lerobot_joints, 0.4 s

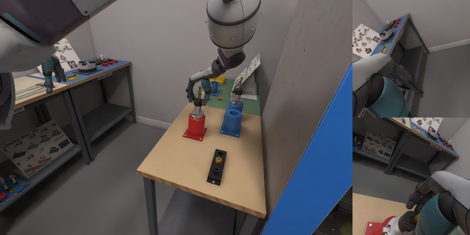R joints 11 126 -43 90 19 45 70, 499 -737 194, 0 0 -100, 82 58 0, 48, tips 22 24 153, 34 92 155, 9 92 155. L joints 132 19 -101 122 64 -85 106, 589 -117 272, 0 0 -100, -100 0 0, 119, tips 21 13 152, 30 -130 154, 6 -130 154. Torso joints 458. Base. Camera -214 -481 538, 84 -18 -51, -20 -98 2
{"right_j1.pos": 10.7, "right_j2.pos": 126.3, "right_j3.pos": -42.8, "right_j4.pos": 89.6, "right_j5.pos": 18.9, "right_j6.pos": 44.9, "right_j7.pos": 69.6, "right_grip.pos": 40, "right_thumb_x.pos": 21.5, "right_thumb_y.pos": 24.0, "right_thumb_z.pos": 153.2, "right_index_x.pos": 34.0, "right_index_y.pos": 92.2, "right_index_z.pos": 155.0, "right_middle_x.pos": 9.4, "right_middle_y.pos": 92.4, "right_middle_z.pos": 154.8, "left_j1.pos": 132.1, "left_j2.pos": 19.2, "left_j3.pos": -101.5, "left_j4.pos": 121.9, "left_j5.pos": 64.1, "left_j6.pos": -85.4, "left_j7.pos": 105.7, "left_grip.pos": 100, "left_thumb_x.pos": 21.4, "left_thumb_y.pos": 13.5, "left_thumb_z.pos": 151.9, "left_index_x.pos": 29.9, "left_index_y.pos": -129.6, "left_index_z.pos": 153.6, "left_middle_x.pos": 5.8, "left_middle_y.pos": -130.1, "left_middle_z.pos": 154.5, "t1.pos": 458.2, "forward.pos": 0.0, "left.pos": 0.0, "turn_left.pos": 0.0}

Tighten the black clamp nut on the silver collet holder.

{"right_j1.pos": -5.2, "right_j2.pos": 121.6, "right_j3.pos": -23.8, "right_j4.pos": 72.4, "right_j5.pos": -3.3, "right_j6.pos": 77.4, "right_j7.pos": 46.2, "right_grip.pos": 40, "right_thumb_x.pos": 21.7, "right_thumb_y.pos": 24.3, "right_thumb_z.pos": 153.2, "right_index_x.pos": 34.0, "right_index_y.pos": 92.1, "right_index_z.pos": 155.0, "right_middle_x.pos": 9.4, "right_middle_y.pos": 92.4, "right_middle_z.pos": 154.9, "left_j1.pos": 132.0, "left_j2.pos": 19.2, "left_j3.pos": -101.5, "left_j4.pos": 121.8, "left_j5.pos": 64.0, "left_j6.pos": -85.3, "left_j7.pos": 105.7, "left_grip.pos": 100, "left_thumb_x.pos": 21.4, "left_thumb_y.pos": 13.5, "left_thumb_z.pos": 151.9, "left_index_x.pos": 29.9, "left_index_y.pos": -129.6, "left_index_z.pos": 153.6, "left_middle_x.pos": 5.8, "left_middle_y.pos": -130.1, "left_middle_z.pos": 154.5, "t1.pos": 458.9, "forward.pos": 0.0, "left.pos": 0.0, "turn_left.pos": 0.0}
